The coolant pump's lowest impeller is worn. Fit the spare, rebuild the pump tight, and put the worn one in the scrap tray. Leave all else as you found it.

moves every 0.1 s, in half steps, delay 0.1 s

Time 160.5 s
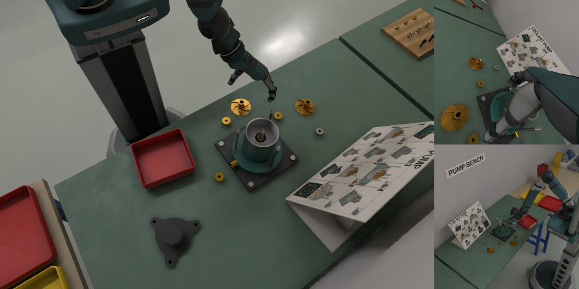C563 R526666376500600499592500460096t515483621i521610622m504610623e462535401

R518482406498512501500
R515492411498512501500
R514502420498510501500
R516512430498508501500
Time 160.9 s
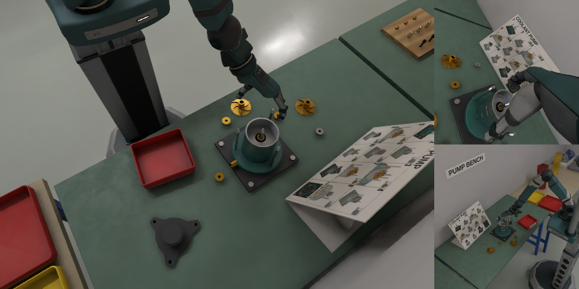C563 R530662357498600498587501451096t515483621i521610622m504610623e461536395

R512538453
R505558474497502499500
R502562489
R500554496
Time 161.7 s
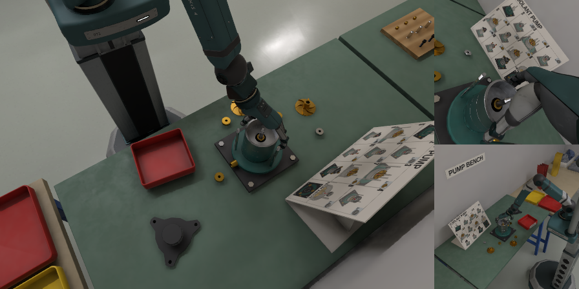C563 R533678346498600497585500448096t515483621i521610622m504610623e470550385

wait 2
Rt500513503i500490503m500489502
hold
R500502500i500491503m500490502
Rt500494499i500495502m500493501
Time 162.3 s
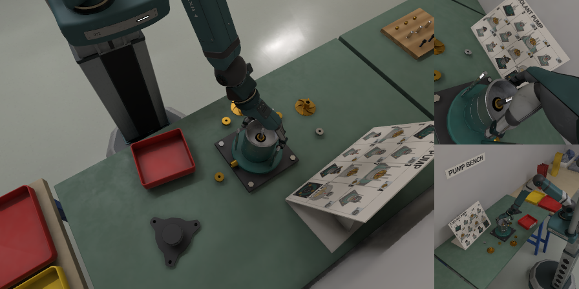C563 R533679346498600497585500448096t515490623i521603624m504602624e470550385

Rt501500500i500491502m500497501
Rt501518503i500482503m500493501
Rt502539503i500475502m501490500
R498502501t502545503i499474502m501488500
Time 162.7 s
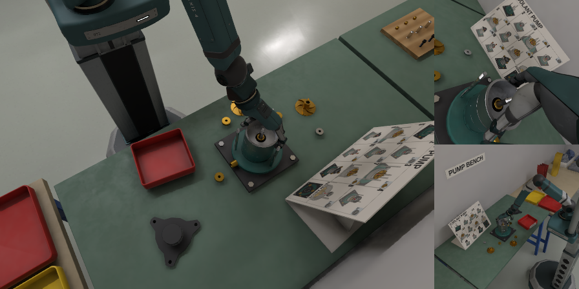C563 R533678346498600497585500448096t515484622i521599625m504599626e470550385

Rt502542501i499471500m501486499
R500502500t501539501m500485499
hold
hold
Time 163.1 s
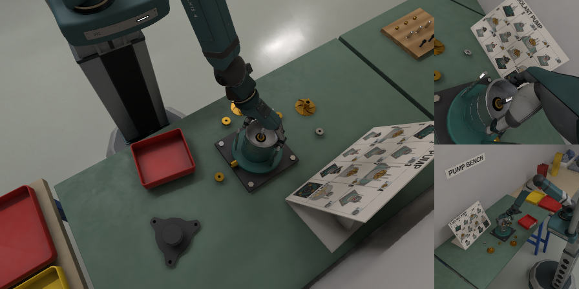C563 R533679346499600497585499448092t515492623i521599625m504599625e470550385

R500500500
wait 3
R500496500
R500486500
R500472500
R500456500
R500446500
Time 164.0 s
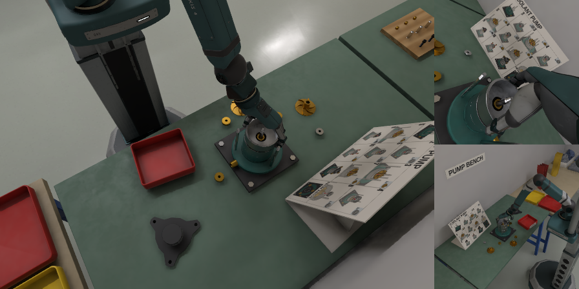C563 R533677346498600497585500448092t515492623i522599625m504599625e469549386

R500436500
R500436500
R498444501
R496462501
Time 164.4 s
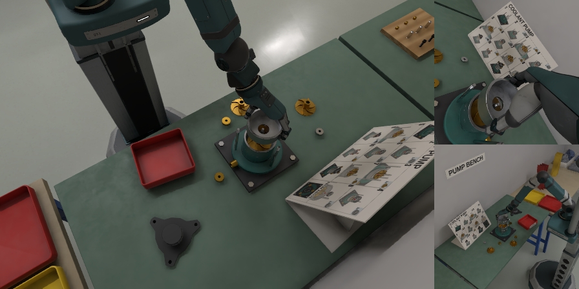C563 R533665346499600497585500448092t515492623i522599625m504599625e464541389

R498482501
hold
hold
R501494487500502500500
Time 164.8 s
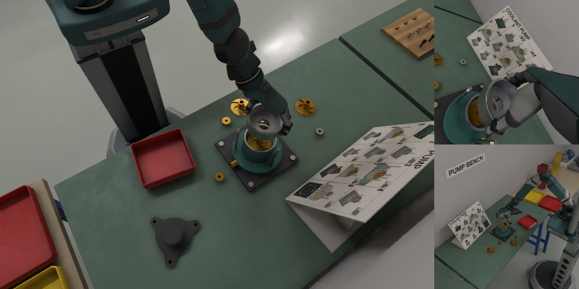C563 R533660347498600497585500448092t515492623i522599625m504599625e462539391

R501492474500504500500
R501492468500506500500
R500494466500506500500
R500494466500506500500
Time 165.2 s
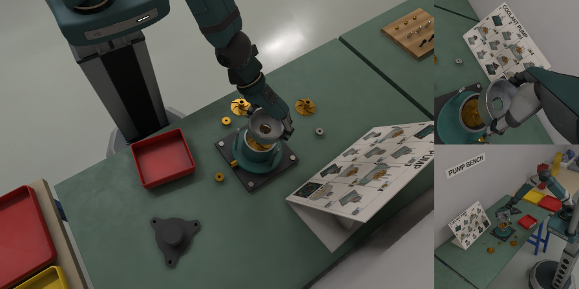C563 R533660342498600497584500446092t515492623i522599625m504599625e462540389

R500494466500506500500
R500494455500506500500
R503494439497508499500
R503498418500510500500
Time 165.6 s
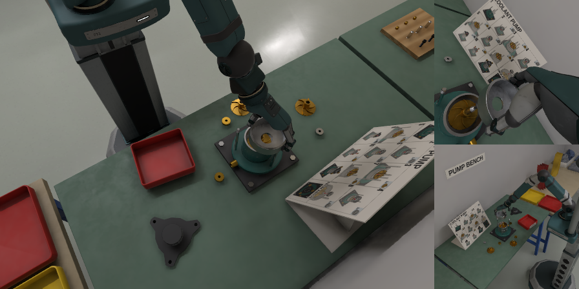C563 R534660334498600498581500442092t515492623i522599625m504599625e462542386

R501506401500514500500
R501520395499514498500
R502534399497512499500
R503552407498510501500
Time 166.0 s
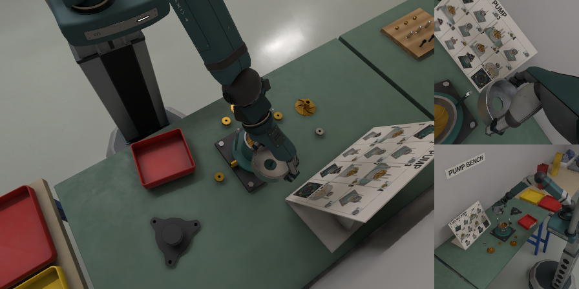C563 R535662314498600498576500435092t515492623i522599625m503599625e464550377

R502566416498510501500
R502578426499508498500
R500582432497508499500i498470501m502485499
R500582438497506499500
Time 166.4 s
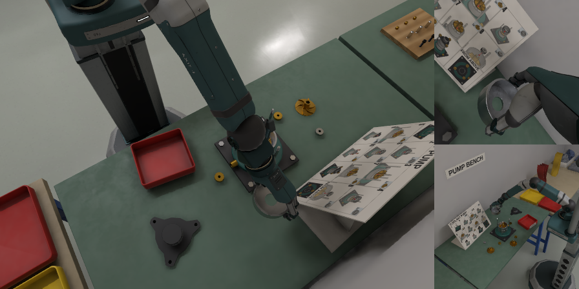C563 R536676296497600499571501429092t515492623i522599625m503599625e467569366

R500580442497506499500
R501576457
R501566474497502499500
R500546489
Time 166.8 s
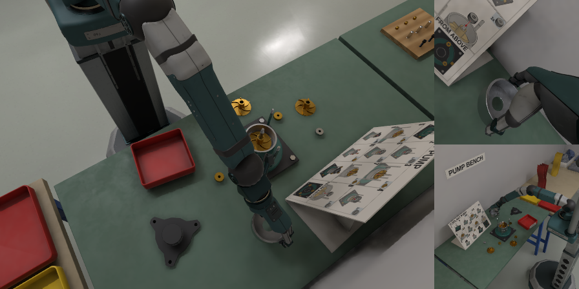C563 R536695284497600499568501427092t515492623i522599625m504599625e468591359

R499528498
R500518500
R500512500
R500504500
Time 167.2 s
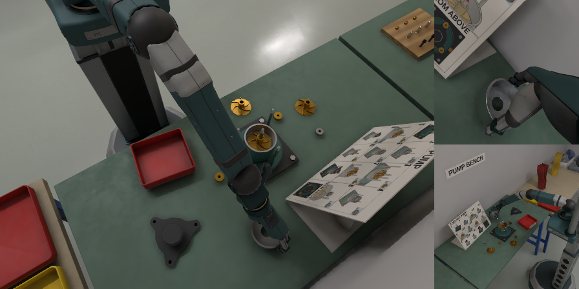C563 R536703283497600498568500426092t515492623i522599625m504599625e468601358

hold
hold
R498502501t500519503i498485502m501492500
Rt500501500i500500501m500500501
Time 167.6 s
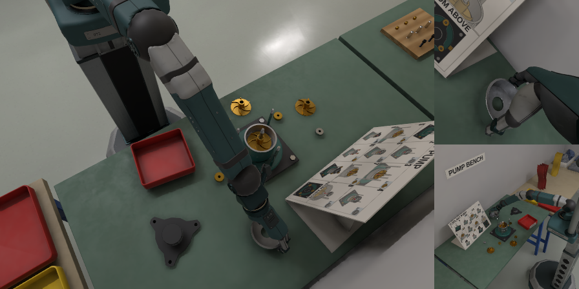C563 R537704283498600497568500427092t515492623i522599625m504599625e468602358

Rt500498500i500502500m500502500
R500502500t500496500i500503500m500504500
Rt500493498i500508498m500510498
Rt500492496i499510496m500511497
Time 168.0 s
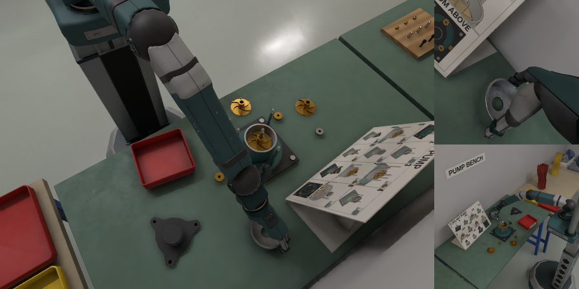C563 R537704282498600497568499427096t515488623i522603624m504601625e468602358

Rt500494497i499509496m500507498
Ri499502498
Rt500499498i500499500
Rt500502500i500497501
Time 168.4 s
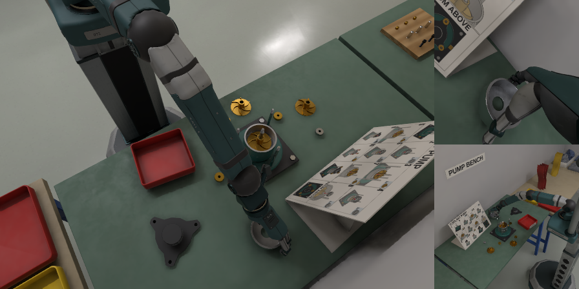C563 R536704283498600498568500427096t515479619i521613621m504611623e468602358

Rt500504501
hold
hold
hold
R500492500
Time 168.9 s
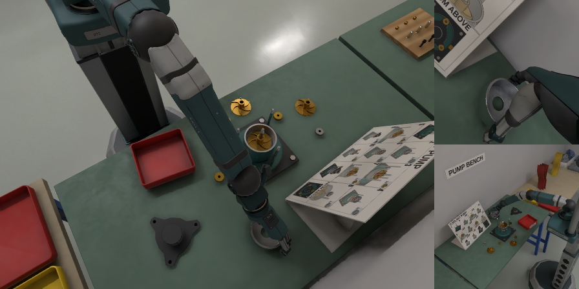C563 R536704283498600498568500426096t515483620i521610621m504611623e468602358

R501476502
R501464502
R499460503
R498468501
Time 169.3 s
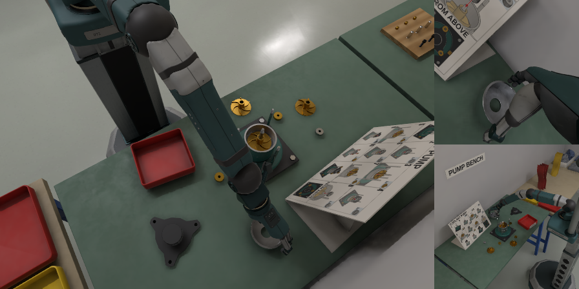C563 R537700283498600497568500427096t515484620i521610621m504611623e468598358

R500482500
hold
R500500500
hold
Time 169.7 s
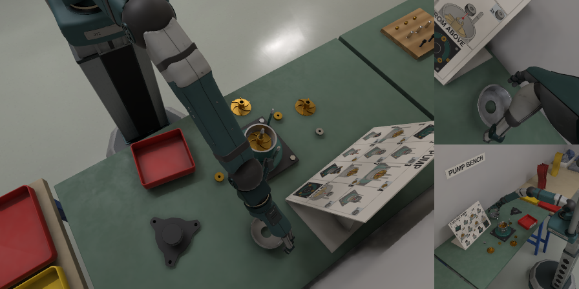C563 R537696283498600498568500427096t515484620i521610621m504611623e468593359

R500492504t500510504i500491504m500488502
R499480513i500490504
R498468524502498499500i500490503m500489502
R500462534t500506501i500491501m500488501
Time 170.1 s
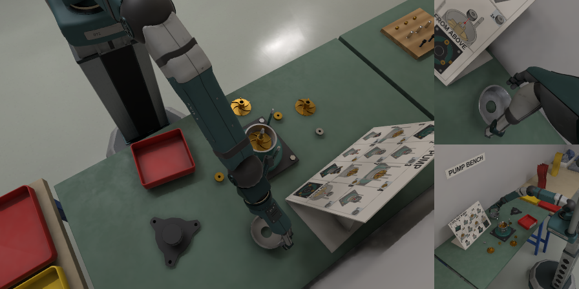C563 R536693285498600498568500427095t515491624i521602625m504601625e468591359

R499456543502496499500t500505500i500487500m500487500
R498450550i500488500m500488500
R496442557500496500500t500512500i500488500m500488500
R495438566500494500500t500513500i500488500m500488500
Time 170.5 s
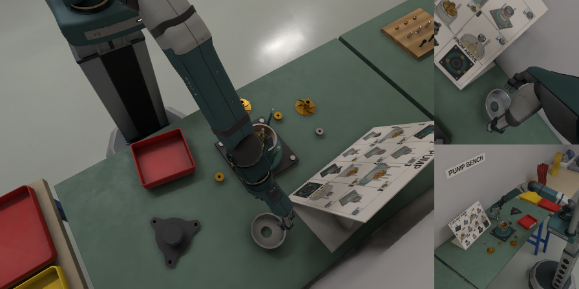C563 R536683294499600498570499428075t515497624i521588625m504587625e468576363

R496436574503492501500t500513500i500488500m500489500
R496438581503492501500t500512500i500495500m500495500
R496444585502492499500t500511500i500495500m500497500
R496452591503492501500i500494499m500497499
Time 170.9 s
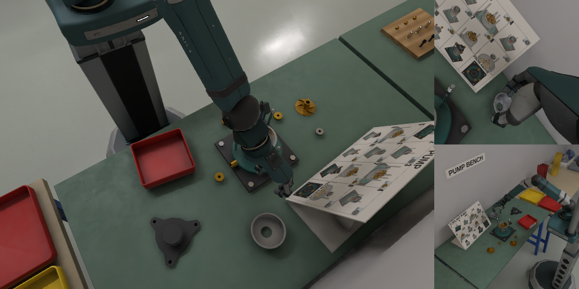C563 R535670310499600498574499432048t515513624i521577625m504576625e466558372

R496464596503490501500t500502500i500497500m500498500
R495478598503490501500t500504500i500497500m500498500
R498488595502490499500t501518496i500489498m500494499
R498494586502490499500t500507499i500497499m500498499
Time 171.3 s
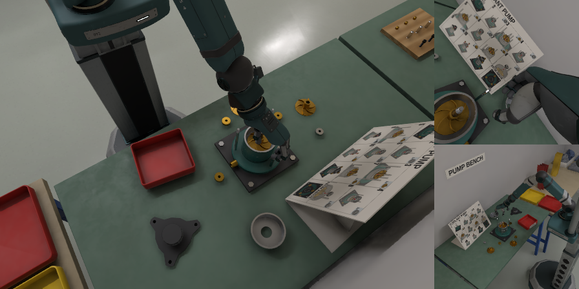C563 R533663331500600499578499438039t515519624i521572625m504573625e463545382

R499508571503490501500t500498500i500504500m500502500
R500526556503492501500m500504501
R502548538
R501570519t500497501
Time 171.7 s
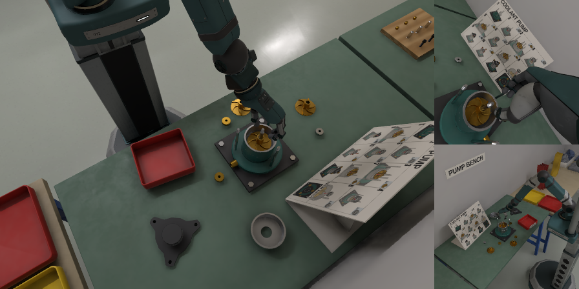C563 R532666344500600500582500443037t515522624i521573625m504574625e463542388

R500576506
R501566502
R501548502
R499534503
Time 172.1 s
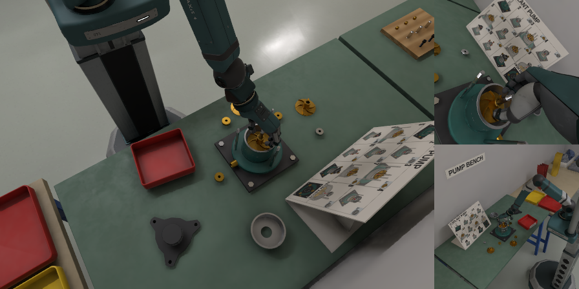C563 R533681346500600500582500443039t515520625i521574625m504574625e470551384

R498518501
hold
R500504500
R500504500
hold
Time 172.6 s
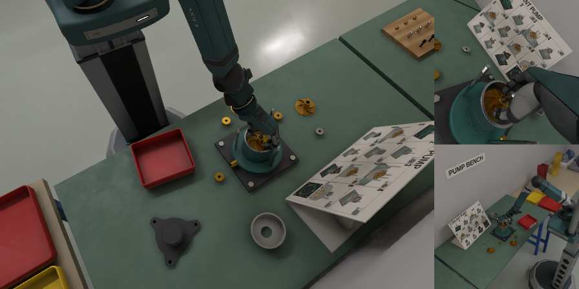C563 R532684346501600500582499443039t515520625i521574625m504573625e472554383

R500504500501500502500t500513500i500489501m500489501
hold
R501504502t500513500i500488500m500488500
Rt500504499i500497499m500498499
Rt501509497i500494498m500498498
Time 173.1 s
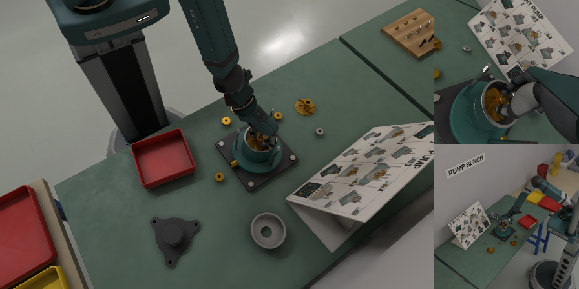C563 R533684346500600500582500443018t515530625i521564626m504563626e472554383

Rt502517494i499490496m500497498
Rt503520493i499487496m500495498
hold
Rt503520493i500487496m500496499
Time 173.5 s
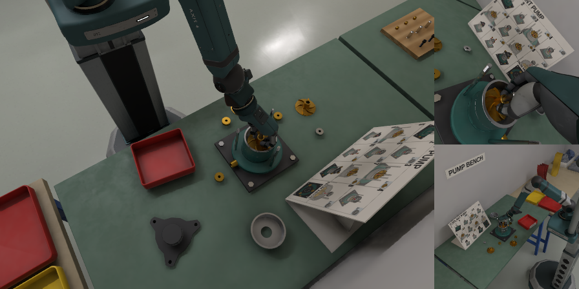C563 R532684346500600500582500443014t515532624i521563625m504560624e472554383

hold
hold
hold
R502494499
R502484499
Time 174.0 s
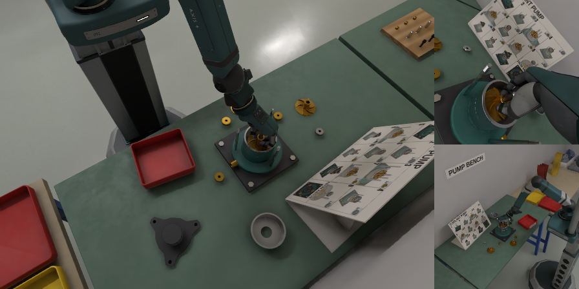C563 R532684346500600500582500443014t514532624i522563625m504559624e472554383

R501472497
R503458497
R504450499
R502442499
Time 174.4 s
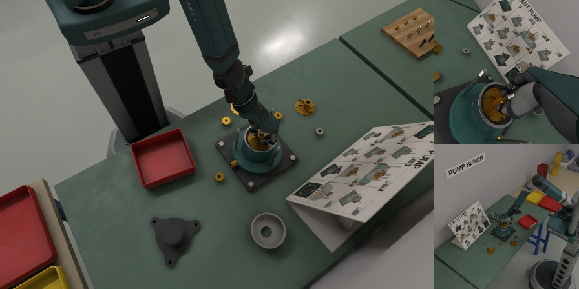C563 R532679346500600500582500443013t514532624i522562625m504559624e470551384

R502438499
R502436499
R502440499
R500448500
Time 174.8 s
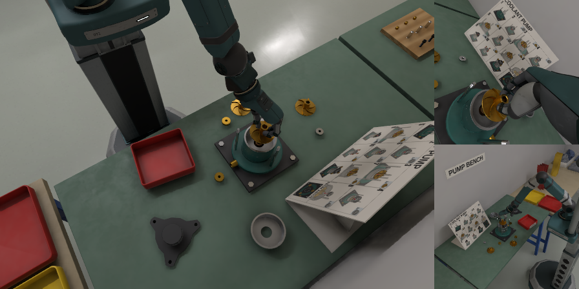C563 R533667346500600500582500443013t514533624i522563625m504559624e465543388

R501464502t505519493i498486495m500497498
R501482502
hold
hold
